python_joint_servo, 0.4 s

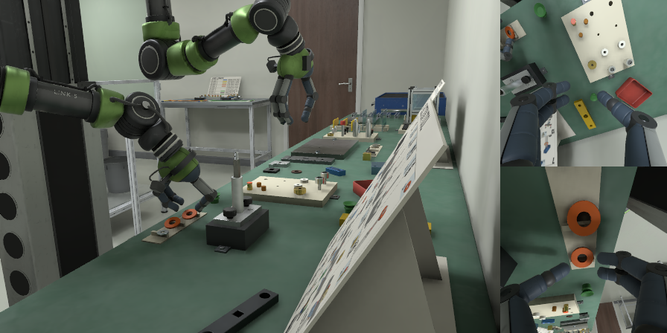R joints -58 -23 97 -31 -42 -98, 247 35 23, -7 35 -93, -100 -2 7, 35, tips 0 -27 129, 12 25 130, -12 25 131. L joints -14 -5 116 -39 -96 -115, 443 198 212, 0 0 -100, 50 87 0, 40, tips 0 29 145, 12 -28 146, -12 -28 146. Torso joints 844. Base. Camera 711 -693 313, -39 89 -23, 92 39 -3
right.servo_j([-1.005, -0.400, 1.692, -0.539, -0.734, -1.715])
right.gripper.move(0.035)
right.move_thumb(0.000, -0.027, 0.129)
right.move_index(0.012, 0.025, 0.130)
right.move_middle(-0.012, 0.025, 0.131)
left.servo_j([-0.251, -0.091, 2.024, -0.673, -1.680, -2.007])
left.gripper.move(0.040)
left.move_thumb(0.000, 0.029, 0.145)
left.move_index(0.012, -0.028, 0.146)
left.move_middle(-0.012, -0.028, 0.146)
torso.move(0.844)
base.move(0.000, 0.000, 0.000)

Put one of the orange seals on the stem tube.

right.servo_j([-1.026, -0.380, 1.652, -0.585, -0.748, -1.669])
right.move_thumb(0.000, -0.027, 0.130)
left.gripper.move(0.041)
